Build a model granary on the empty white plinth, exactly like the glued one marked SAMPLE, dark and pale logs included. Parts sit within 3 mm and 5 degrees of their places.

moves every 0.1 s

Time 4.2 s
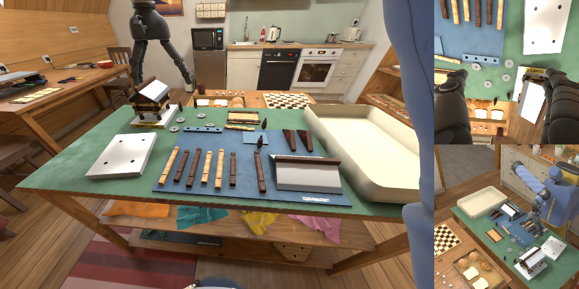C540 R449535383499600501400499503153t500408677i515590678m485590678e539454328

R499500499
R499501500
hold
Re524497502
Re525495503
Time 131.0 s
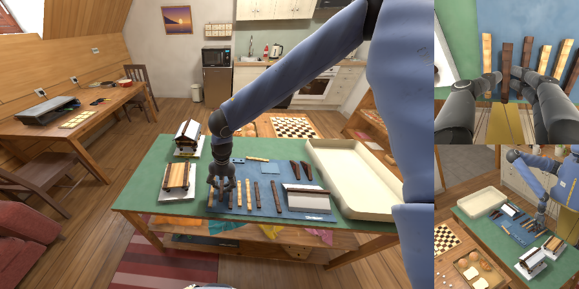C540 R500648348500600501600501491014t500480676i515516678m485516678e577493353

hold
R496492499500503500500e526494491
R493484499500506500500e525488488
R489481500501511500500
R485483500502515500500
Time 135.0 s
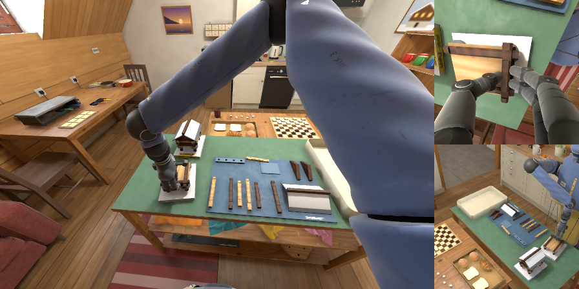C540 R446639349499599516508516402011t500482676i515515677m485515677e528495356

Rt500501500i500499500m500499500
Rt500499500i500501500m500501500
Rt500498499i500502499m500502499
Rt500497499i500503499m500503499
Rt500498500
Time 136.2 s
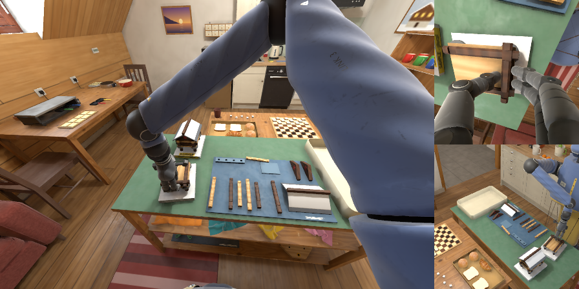C540 R446639349499599516508516402021t500478676i515520678m485521678e528495356

R502485500i500501500m500498499
R511481499500496499500m500500499
R525485498499489498500i500501500m500501500
R536492498498484498500t500499501i500501500e563485497
R542499498498482497500m500502501e567488497
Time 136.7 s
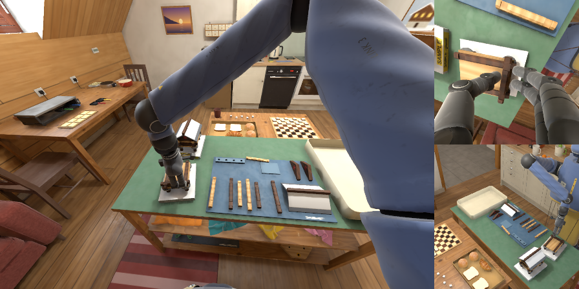C540 R454632349499599515519515403021t500478676i515521678m485520678e540488354

R543503498498482497500e566493497
R543505498498482497500m500501500e568496496
R542506497497482497500e568498495
R543507497497481497500e568500493
R544507497498481497500e569501492
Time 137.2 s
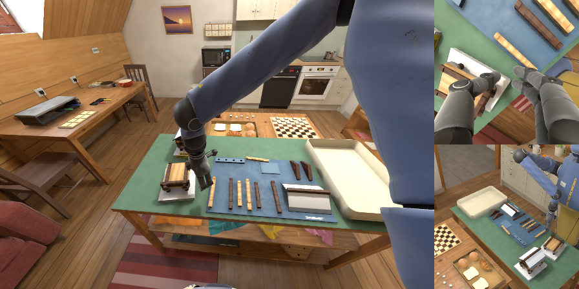C540 R480634348498599510554510417023t500477677i515522678m485522678e561486352

R544509497498481498500e570503490
R542509497498482498500
R543508497498482498500
R543508498498482498500
R544509497498481498500e570506479
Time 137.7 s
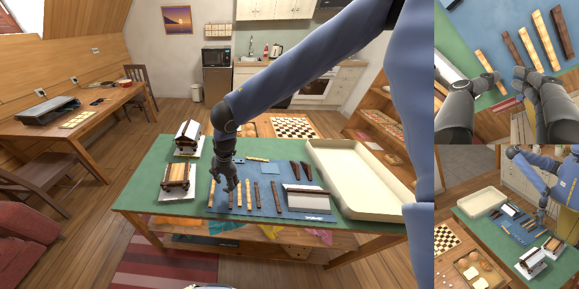C540 R504638346498600507580506440023t500477677i515522678m485522678e585488349

R544509497498481498500
R543508497498481498500
R542509498498482498500
R542510498498482498500e568513472
R540510498498483499500e570519470
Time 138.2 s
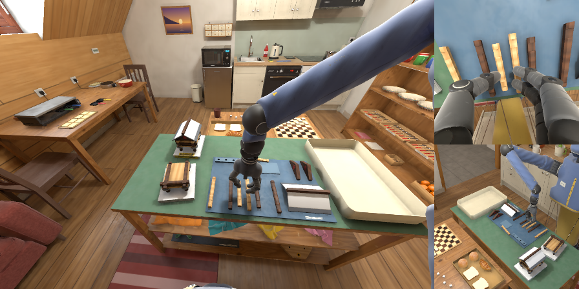C540 R528643345499600503596502472023t500477677i515522678m485522678e607491341

R535509498498484499500e576536471
R530510498499487499500e574547473
R523511498499493499500e564545475
R514509499500497499500e549536478
R505505499500499499500
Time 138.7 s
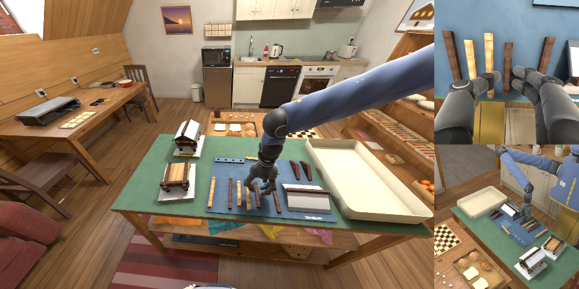C540 R542648344499600500600501491023t500477677i515522678m485522678e629507335

hold
hold
hold
R498508500e530523485
R498516501e532537488
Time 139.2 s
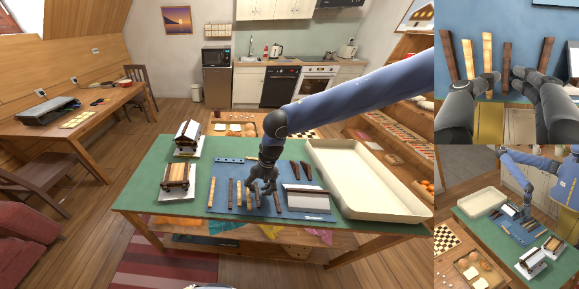C540 R543649344499600500600501491023t500477677i515522678m485522678e630510336

R498518500e530534488
R499515500
R498508499
hold
hold
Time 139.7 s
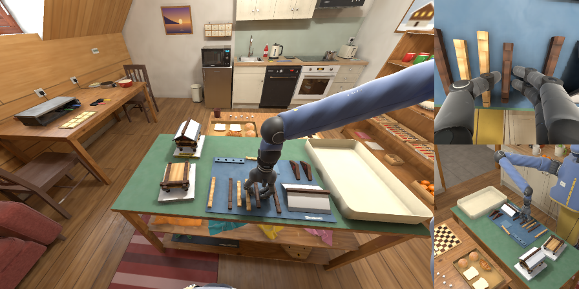C540 R543655345499600500600501491022t500477677i515522678m485522678e631518338

Rt500505500i500495500m500495500
hold
R499502499500500499500t500505500i500495500m500495500
R499502499t500506500i500495500m500495500
Rt500502499i500495500m500499500
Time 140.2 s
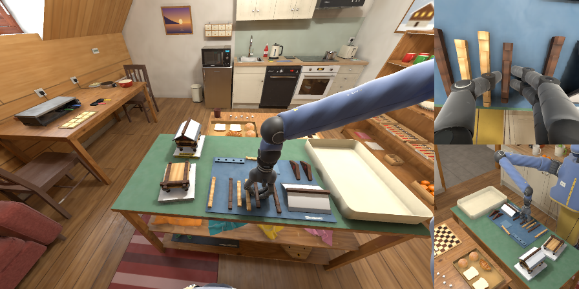C540 R543655345499600501600501491016t500479677i515517678m485517678e631518338

Rt500505498i500497499m500497499
Rt500510496i500495497m500494497
Rt500514494i500493496m500491496
R499498499t500514495i500493497m500492497
R499491499i500492497
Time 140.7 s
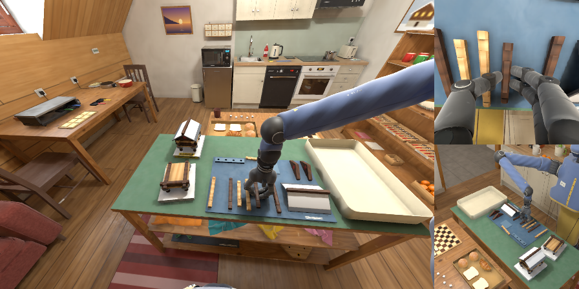C540 R543655344500600500600500491013t500481676i515516678m485516678e631518338

R499484500t500512496
R498480500m500491497
R498485499
R499493500
R499499500
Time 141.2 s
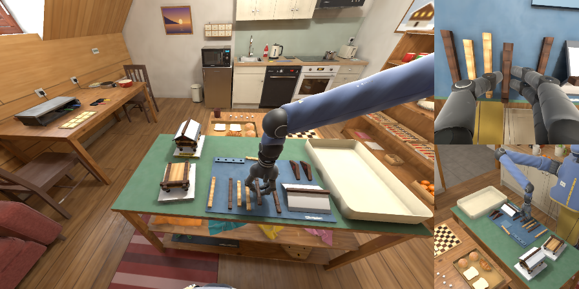C540 R543648344500600501600500491013t500481676i515516678m485517678e632513335

hold
hold
R490493503500503500500
R480487506500506500500e509495490
R469485510500510500500e498494498
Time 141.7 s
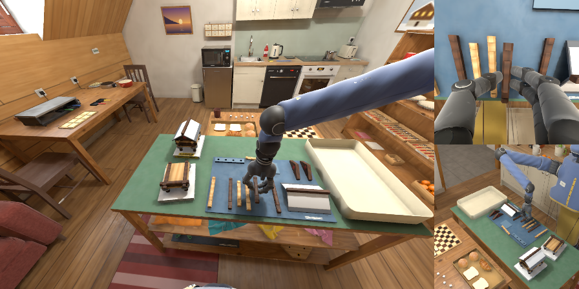C540 R539645346500600500599500487013t500481676i515516678m485517678e628510337

R462487513500515500500e493496503
R458489515500517500500
R456491516500518500500
R455492515500518500500
R454493515501518500500e486501508
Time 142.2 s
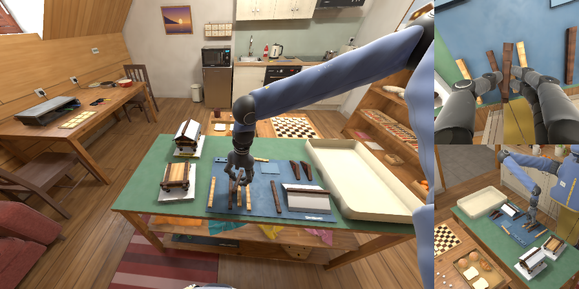C540 R520639353500600500592500460013t500481676i515516678m485517678e607507348

R454493515501518501500e487500506
R455493516501519501500
R456494516500518500500
R455494516500518500500
R454494516501518501500e488502504
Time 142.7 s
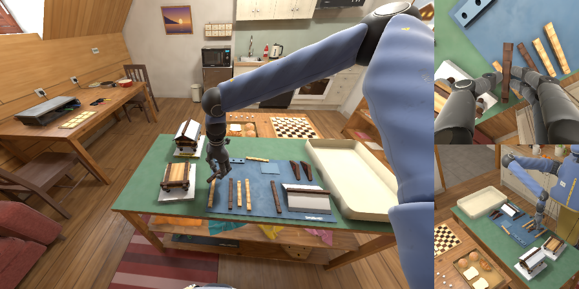C540 R493635362500600500570500429013t500481676i515516678m485517678e585506357

R455494515501518501500e488501503
R454494515501518500500e487505505
R455494515501518500500e488507505
R454495516501519500500e488507505
R455496516501518501500e487507504
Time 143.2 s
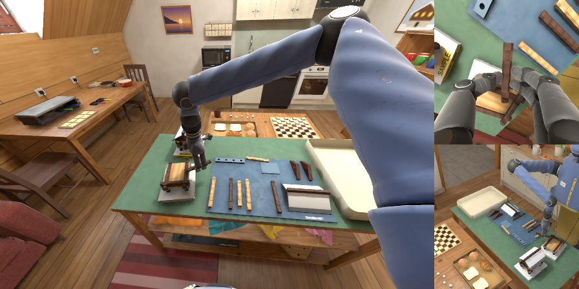C540 R469631370500600500542500409013t500481676i515516678m485517678e563508362

R455498515500518501500e487506503
R456499515500518500500e487507503
R459502514501516500500
R464505512501513500500
R475509508501508501500
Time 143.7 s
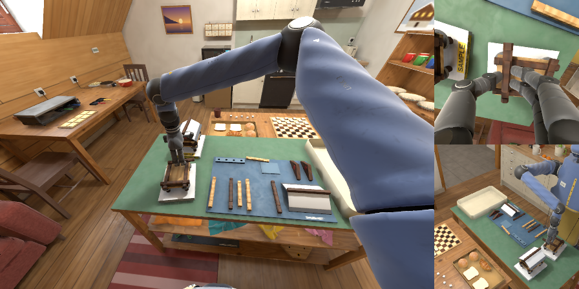C540 R448631378500600500512500401013t500481676i515516678m485517678e543513364

R483512505501504501500
R491509502
hold
R499501500501500500500
hold
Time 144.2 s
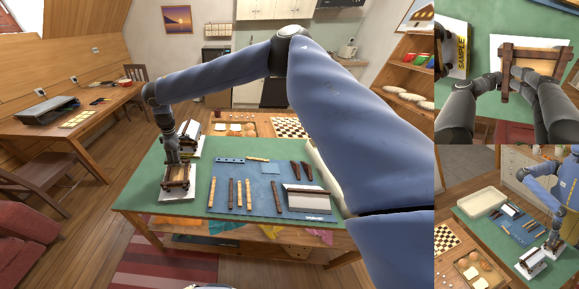C540 R443635380500600500509500400013t500481676i515516678m485517678e539516364

hold
R499503499502500501500
R500505499503500502500
R500507499503500502500
R500507499
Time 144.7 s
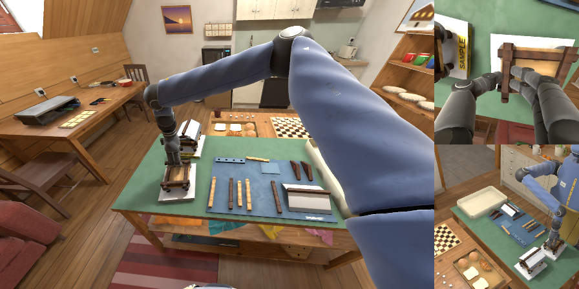C540 R443636380498600504508504400013t500481676i515516678m485517678e541517365

R499508499
R498507500
hold
R499502499t500509497i500491497m500491496
hold
